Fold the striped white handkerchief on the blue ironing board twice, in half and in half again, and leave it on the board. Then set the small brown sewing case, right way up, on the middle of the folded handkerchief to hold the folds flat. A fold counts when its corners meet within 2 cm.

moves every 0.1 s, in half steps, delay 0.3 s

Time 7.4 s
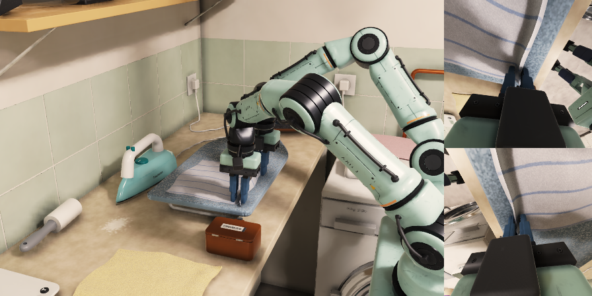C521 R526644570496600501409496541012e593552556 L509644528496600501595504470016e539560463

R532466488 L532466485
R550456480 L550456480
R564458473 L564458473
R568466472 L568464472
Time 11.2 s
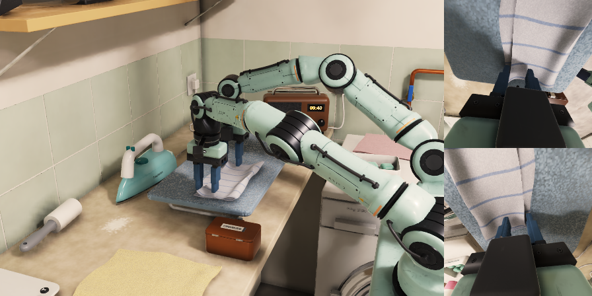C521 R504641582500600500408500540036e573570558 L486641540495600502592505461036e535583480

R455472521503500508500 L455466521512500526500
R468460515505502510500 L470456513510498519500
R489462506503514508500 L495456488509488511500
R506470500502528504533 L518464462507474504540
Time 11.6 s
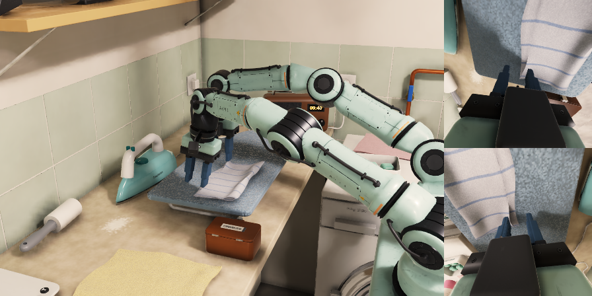C521 R496638586499600500408499540036e565580556 L478637543481598508590521461036e536582480

R517478496499540501500 L534472437507460498540
R522482493497546500500 L545476425508452494540
R524484494496548499500 L549476420509450492525
R525484496496550499500 L549476420509450492500
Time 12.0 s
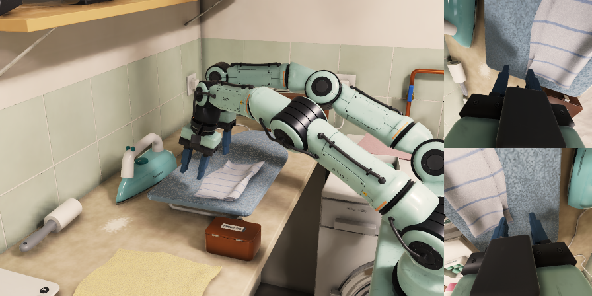C521 R495633586495600502412495547062e565579555 L478631541476596510592526469054e537575476

R525486496497550497500 L550480422509450492500
R524486494497550497500 L548484422509450492500
R524490494497550497500 L548490422509450492500
R521494494496550499500 L545494422508450494500
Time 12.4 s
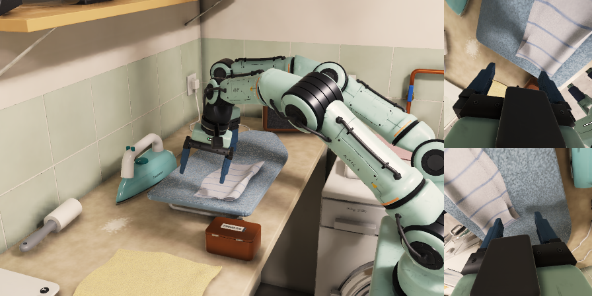C521 R499630586496600501430497572069e570572556 L487627527476597508597524501094e542557461

R521496497496550499500 L545500425508450494500
R520500496496550499500 L542504425508450494500
R518502497496552499500 L542512425509450492500
R518506497497552497500 L541516424509448492500
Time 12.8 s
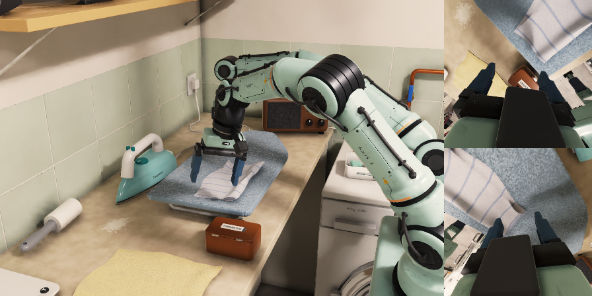C521 R502628585497600500453499588069e573568555 L494625515477597507594520529094e547548450

R515510498497550497500 L539522425509448492500
R515512498497550497500 L538526427509450492500
R515516498496550499500 L538530427509450492500
R513518498496550499500 L538532427509450492500
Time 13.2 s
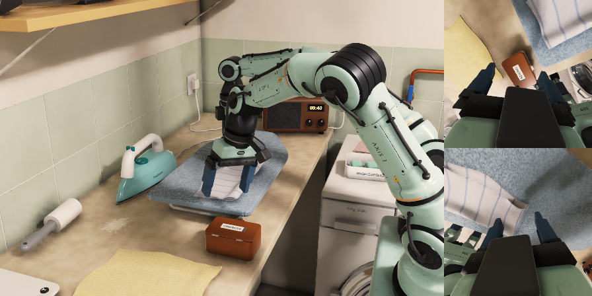C521 R505629584498600499480501598069e575565555 L501628503479598506582514555094e553543442

R511520499496550499500 L537532428509450492500
R511520499496550499500 L537532428509450492500
R511520499497548497500 L535532430508452494500
R511518499497546497500 L534530434507454493500
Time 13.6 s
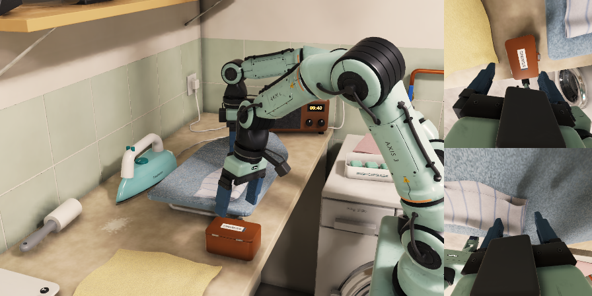C521 R507631584498600497504503600069e576564555 L506632493481598506567508574094e556540436

R510516498499538499500 L528526447505462494500
R506512500497528500500 L519518461504472496500
L511510478
hold
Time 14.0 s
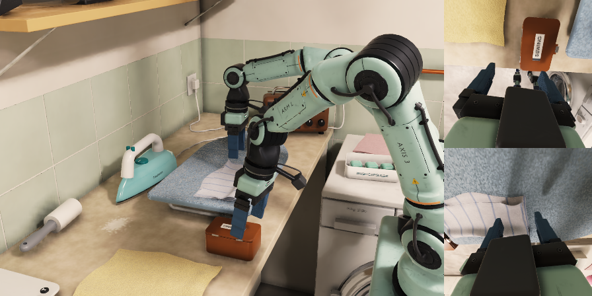C521 R509634584499600495531505595069e577563555 L512637482483598506545502589094e560538429

R501502501500502500500
hold
hold
hold
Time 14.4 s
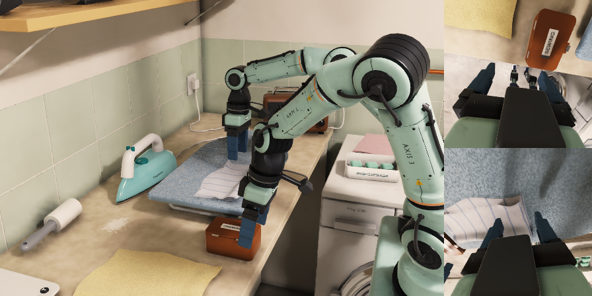C521 R510636584498600495539506592069e577563555 L514639478484598506537501593094e562538426

R500508500
R499516499
R499528499501498499500
R499534499
R500534500
R500528500
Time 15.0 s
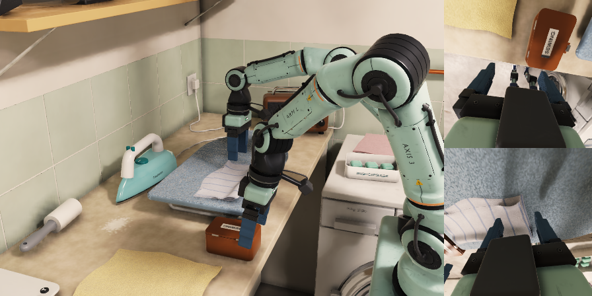C521 R510637584498600495539506592069e577563555 L514639478484598506537501593094e562538426

R501522501
R500516500
R500512500
R499510499
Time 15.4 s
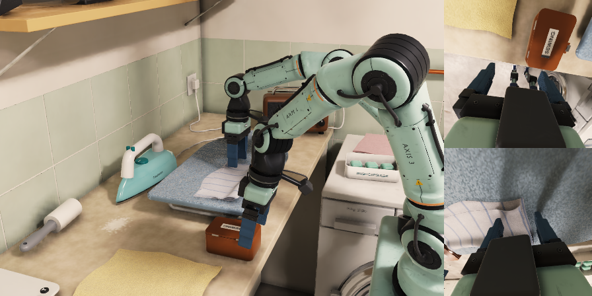C521 R510642584499600495539505592069e576565556 L514639478484599506537501593094e562538426

R498506493
R495504488500500500487
R492504482
R490504478499500501485
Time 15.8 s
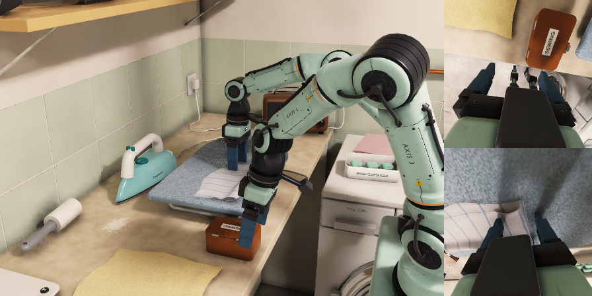C521 R510644584499600495539505592069e576565556 L514639478484598506537501593094e562538426

R490504475
R490504478500500500490
R490504478500500500490
R492504479500500500490
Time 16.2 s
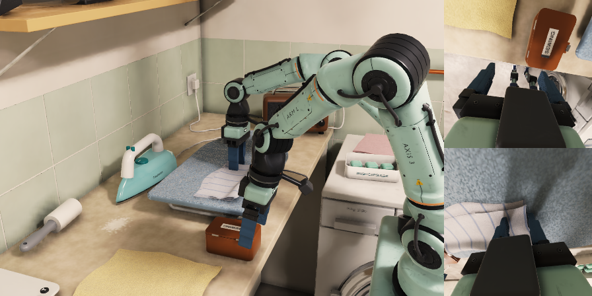C521 R509644582498600496539505592041e575565555 L514639478484598506537501593094e562538426

R490504478500500500490
R492504482500500500490
R493502483499500499490
R497500492499500499492
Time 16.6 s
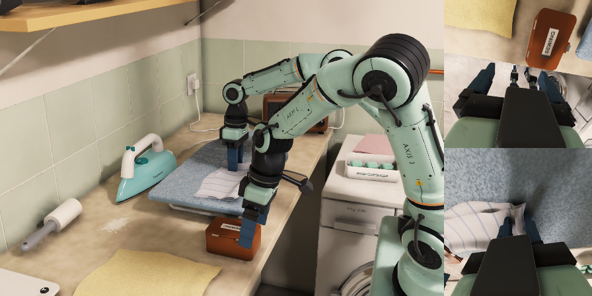C521 R507644578498600495539505592021e575564554 L514639478484598506537501593094e562538426

R498490493499500499494
R497476492500500500495
R492456482
R488442474
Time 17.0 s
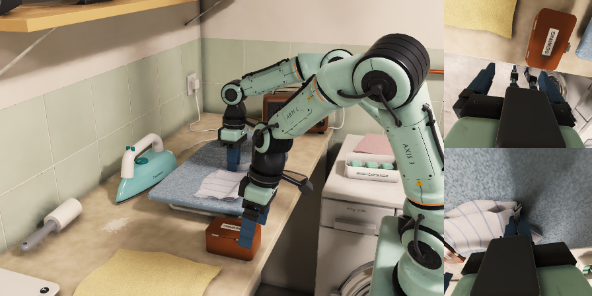C521 R506644576498600495539505592010e574564553 L514639478484598506537501593094e562538426

R487446472
R490456478
R493476486
R498488493
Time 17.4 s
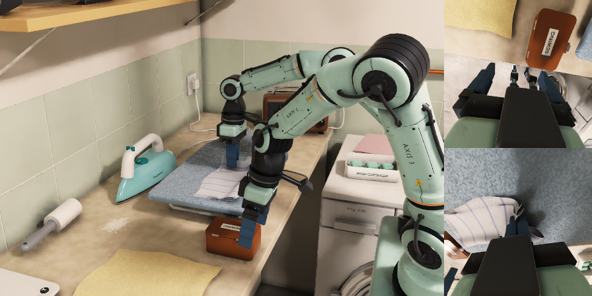C521 R505637573498600495539505592007e575561551 L514639478484598506537501593094e562538426

hold
hold
hold
hold
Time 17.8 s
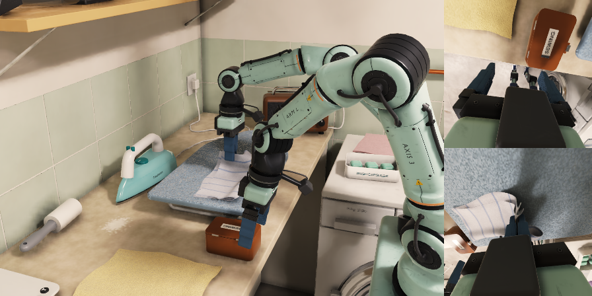C521 R504633571498600495539505592007e575561550 L514639478484598506537501593094e562538426

R495494493503500497500
R489484482508500497500
R476470463517500493500
R468458445523498489500
R462458429530498487500
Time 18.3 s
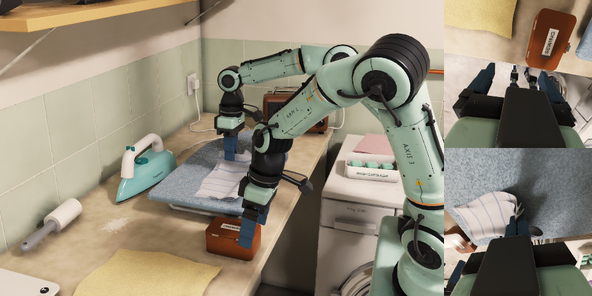C521 R504633570498600496539504592007e575560550 L514639478484598506537501593094e562538426

R458466418535498485500
R458484409537498485500
R459504408539498483500
R464530414539498483500
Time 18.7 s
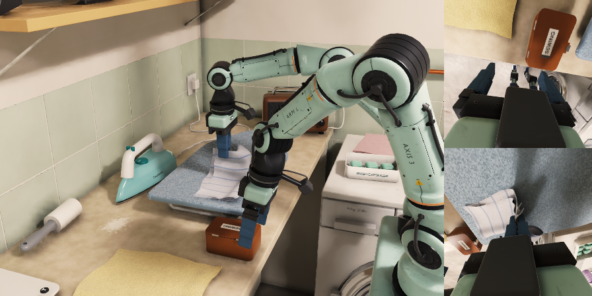C521 R499627562504600509538491592007e571560542 L514639478484598506537501593094e562538426

R467554426539500483500
R475568443535500485500
R483574459530500487500
R490562475524498491500
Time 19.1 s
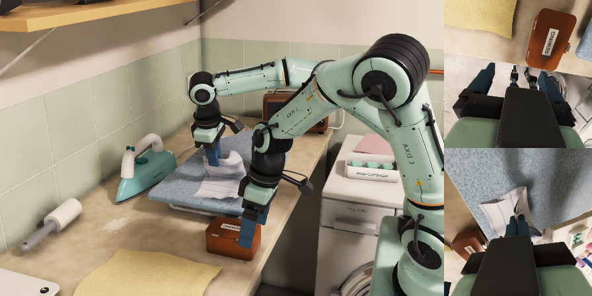C521 R493628547512595529535468588007e561565528 L514639478484598506537501593094e562538426

R495544488515498495500
R500522503
R505504512504500498512
R507492519
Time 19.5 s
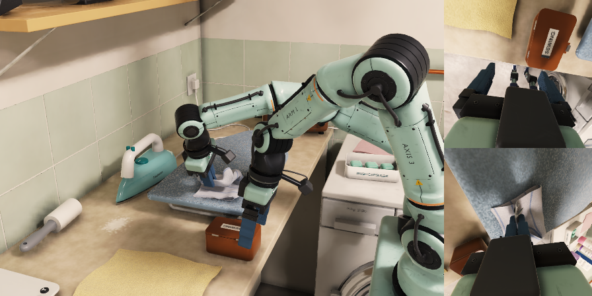C521 R490639541518588544532452582007e554575517 L514639478484599506537501593094e562538426

R507488519499500501524
R503492508489500504500
R498498496478500510500
R492502479467500513500
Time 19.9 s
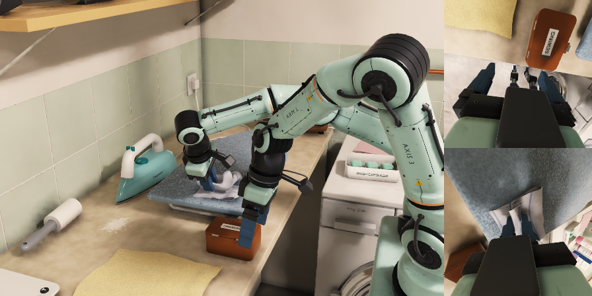C521 R491640542519586547532450580032e553576516 L514639478484598506537501593094e562538426

R487504467459500517500
R483502456454500518500
R480500450454500518500
R475496443453500520500
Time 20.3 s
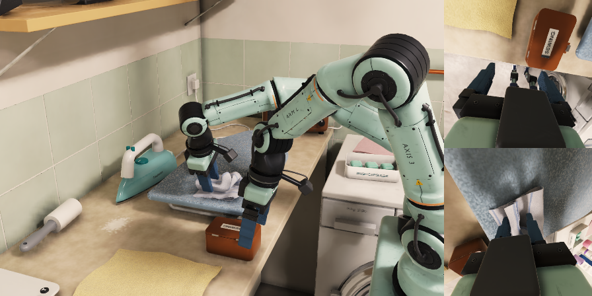C521 R490639541513593533534464587036e556572522 L514639478484598506537501593094e562538426

R475494441454500518500
R475486441457500518500
R481478446463500515500
R498454466474500512500
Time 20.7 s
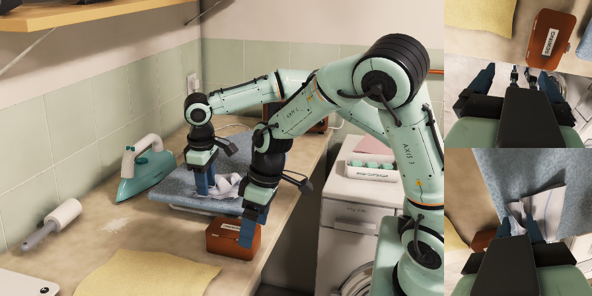C521 R487639533505599511536488592036e558569526 L514639478484598506537501593094e562538426

R524434491
R553432528496500502500
R579446556501500499500
R594466578505500497500
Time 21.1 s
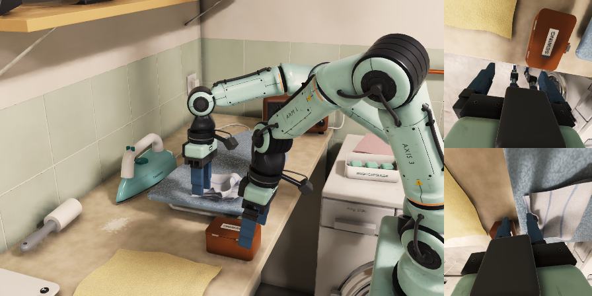C521 R485633526497600491537509593036e562565531 L514639478484599506537501593094e562538426

R602476587
R605480590505500497500
R605482590505500497500
R605482590505500497500
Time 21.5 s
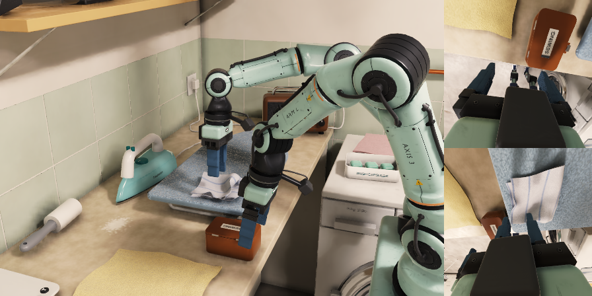C521 R497626534497600492537508593036e571557536 L514639478484599506537501593094e562538426

R603484589505500497500
R605482590505500497500 L499500513
R603484589505500497500 L496500531500498500500
R602482587505500497500 L495502563
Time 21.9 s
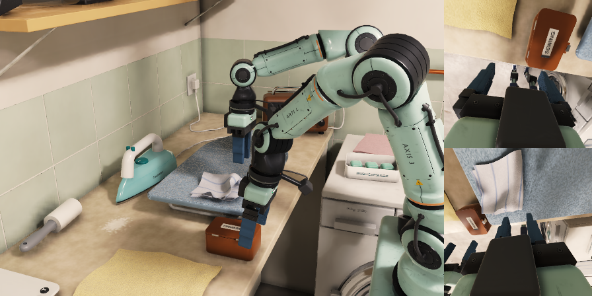C521 R513623549498600495537505593036e585548542 L514639478484599506537501593094e562538426

R596484582505500497500 L494502585503498500500
R578488566 L495502584
R555490549503500497500 L496500568
R531494528 L497500540
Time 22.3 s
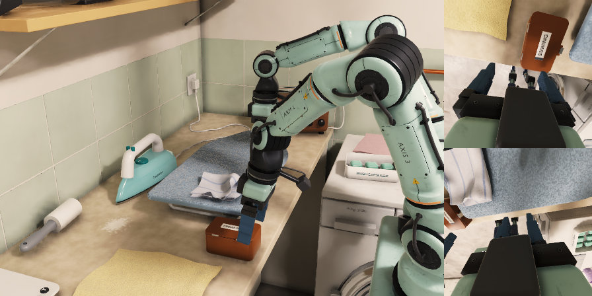C521 R529621563499600498537502593036e598543546 L514639483484599506536501593094e560538429

hold
R504500504 L499500507
L500500503500500500500
hold
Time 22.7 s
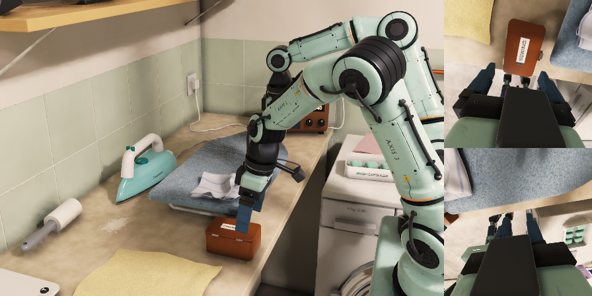C521 R538619571500600500537500593036e606541547 L513639494484598507536500593094e557540438

R500500500
L500506500
L499514501
L497530503
L496544504
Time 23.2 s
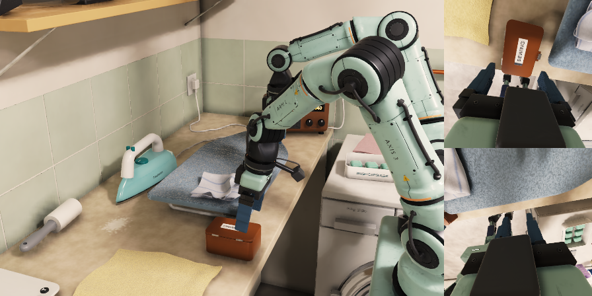C521 R539619571500600500537500593036e606541547 L513639494484598507536500593094e557540438

L493556505499502501500
L492560503
L490562505
L492560503500500500500
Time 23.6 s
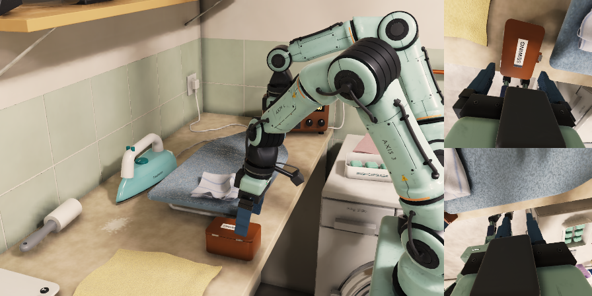C521 R539619571500600500537500593036e606541547 L513643495484598506536500593094e555541440

L492552503
L493540502
L496526502
L497514500
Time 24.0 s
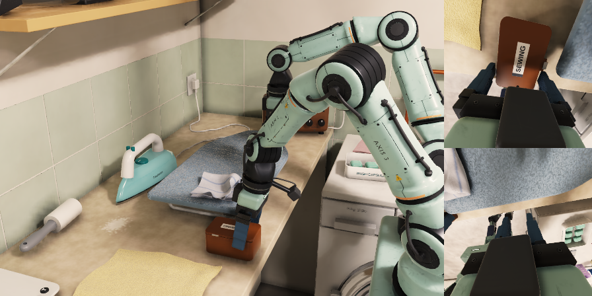C521 R539619571500600500537500593036e606541547 L511652496483598506536500593094e551544446

hold
L500502500
hold
L500500500500500500466
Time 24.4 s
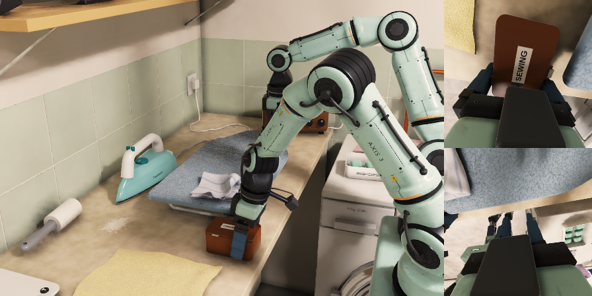C521 R538619571500600500537500593036e606541547 L510658496484598506536500593094e549546449

hold
hold
hold
hold
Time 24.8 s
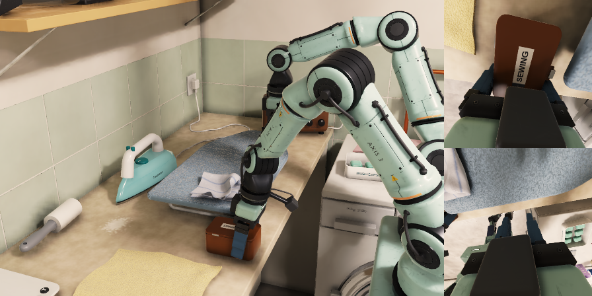C521 R538619571500600500537500593036e606541547 L510658496484598506536500593084e549546449

L500498500
L500490500
L500476500
L500450503
L500420503
L499394510
L498378517
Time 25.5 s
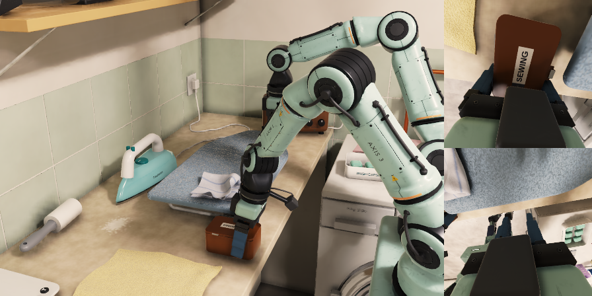C521 R538619571500600500537500593036e606541547 L510656496484598506536500593084e550545447

L494380537
L490394560499502499500
L484422587
L480456610
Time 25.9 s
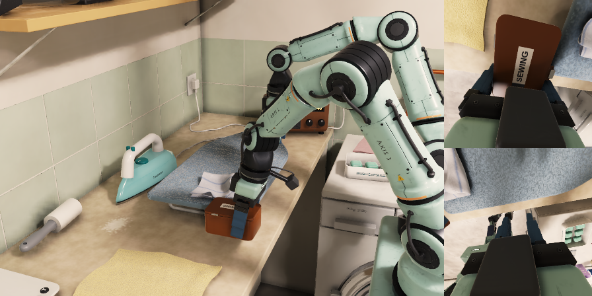C521 R539619571500600500537500593036e606541547 L510640497483598506536500593084e555541441

L478480625500502500500
L477494632
L476500633501502501500
L475506630501502501500
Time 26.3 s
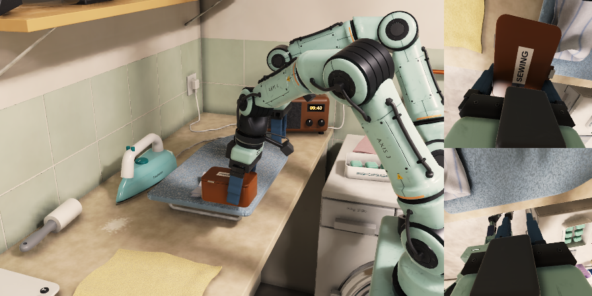C521 R539619571500600500537500593036e606541547 L508628509484599506537501593084e554543446

L480520613
L485538586501502501500
L491548553
L496544526
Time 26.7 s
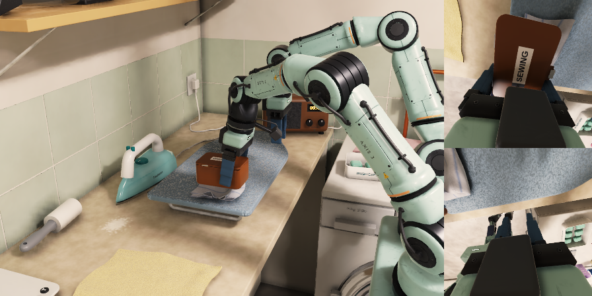C521 R539619571500600500537500593036e606541547 L503628532484599506538501593084e549555468

L498530509
L499516501
hold
hold
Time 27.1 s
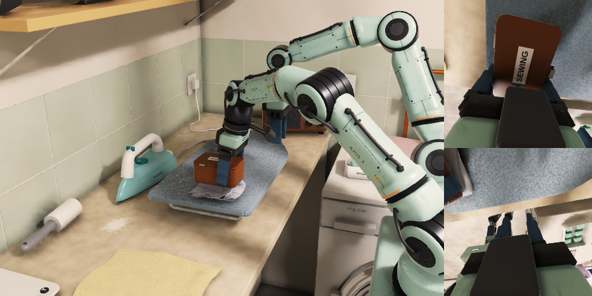C521 R538619571500600500537500593036e606541547 L502634541484599506539501592084e547561474

hold
hold
hold
L500500500
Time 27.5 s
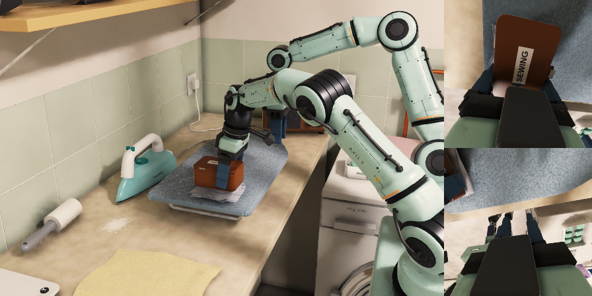C521 R538619571500600500537500593036e606541547 L501636541484599506539500592084e547561474

L500504500
L500508500501498501500
L503512500501494501500
L504512501500490500500
L506510502500484500500
L506508502500482500500
L504506504500480500500
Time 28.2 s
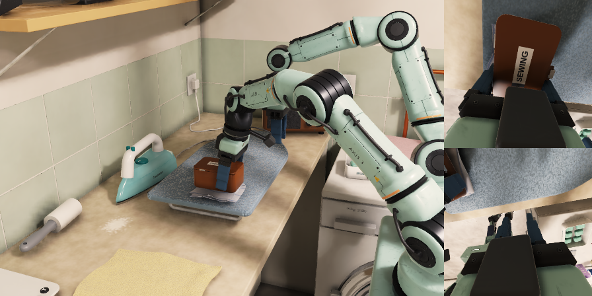C521 R539619571500600500537500593036e606541547 L502637541483598507536500593084e547561474

L504506504500484500500
L504508504500488500500
L503512503
L501516501
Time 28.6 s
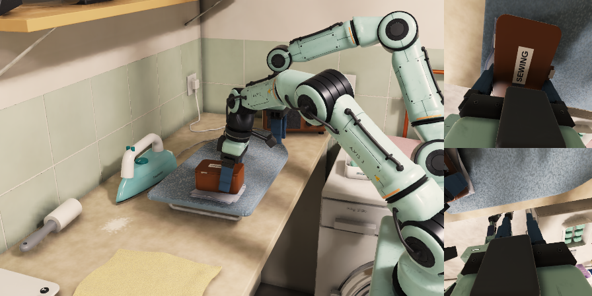C521 R539619571500600500537500593036e606541547 L503638541483598505527500596084e548561476

L500498500
hold
hold
hold
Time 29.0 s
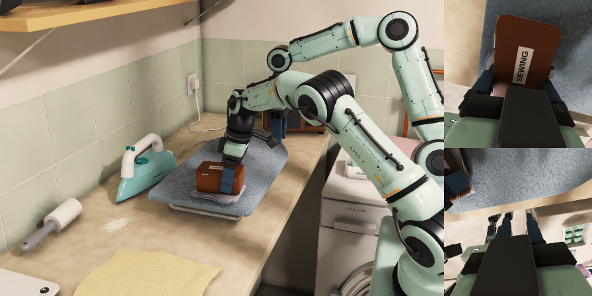C521 R539619571500600500537500593036e606541547 L503639542483598505524500597084e549561476

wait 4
L500502500
L500504500
hold
L500504500
L501504501500498500500
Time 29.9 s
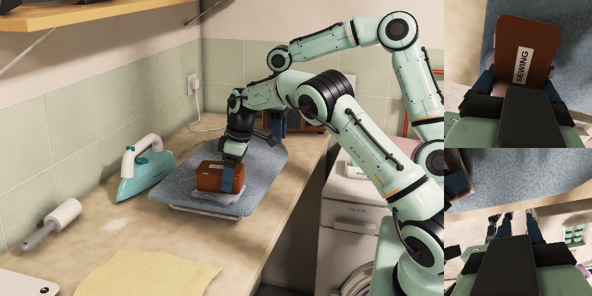C521 R538619571500600500537500593036e606541547 L503638542483598504524500597084e549561476

L503504503500496500500
L504502504500492500500
L506502505500490500500
L507504507500490500500
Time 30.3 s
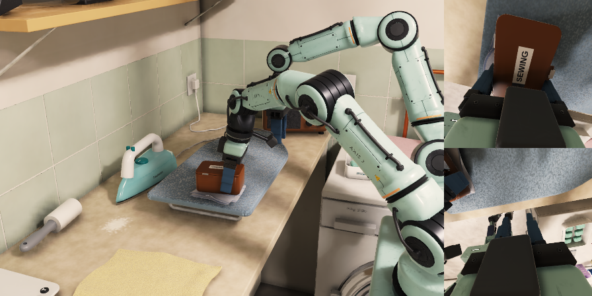C521 R539619571500600500537500593036e606541547 L503639542483598504524500597084e549561476

L507504507500490500500
L505502507500492500500
L504500504500494500500
L503500503500496500500
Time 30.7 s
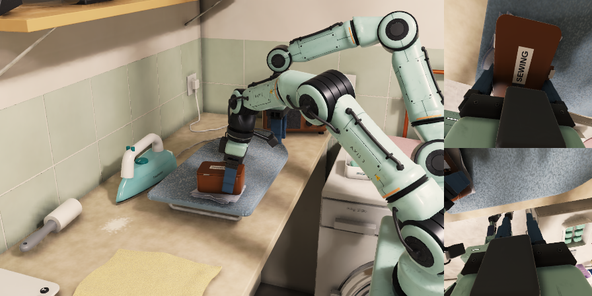C521 R539619571500600500537500593036e606541547 L504639542483598503518500598084e550562478

hold
hold
hold
L500500500500500500510
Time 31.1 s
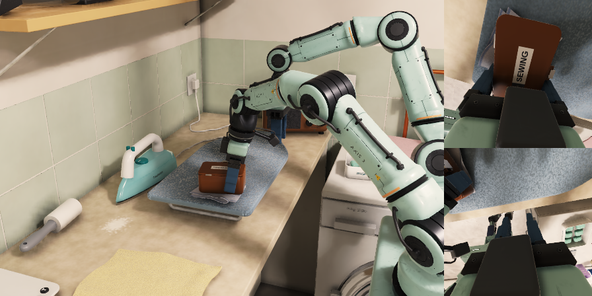C521 R538619571500600500537500593036e606541547 L504639543483598503515500599084e550562478

L500498500
L501488501
L503474500
L508450499
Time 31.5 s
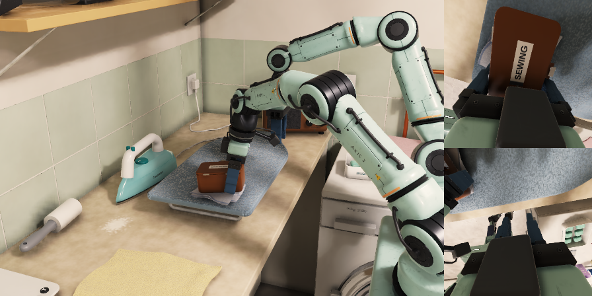C521 R538619571500600500537500593036e606541547 L504639543483598503515500599094e550562478

L510432495
L499424486501500499500
L483432471501500496500
L460458454504500493500
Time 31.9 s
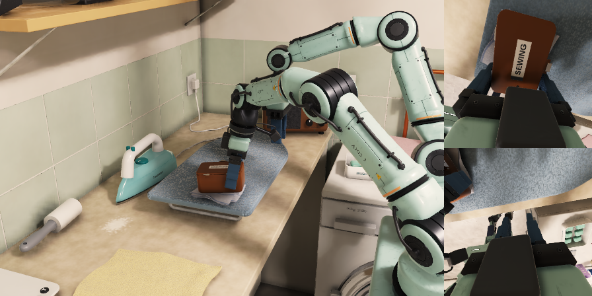C521 R538619571500600500537500593036e606541547 L505635543483598503515500599094e551561478

L441482443504500490460
L435498440504500490460
L439504446504500490460
L452504458504500493460
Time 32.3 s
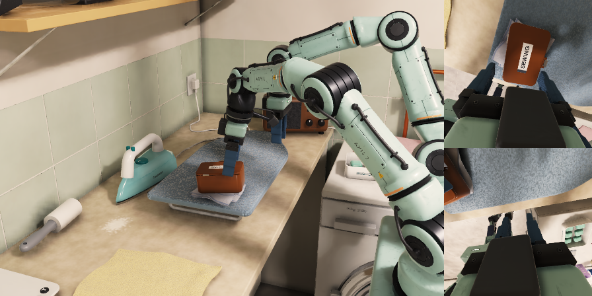C521 R539619571500600500537500593036e606541547 L502625538485599504515498599094e551557474

L467504471502500494460
L482502484501500499480
L491502492
hold
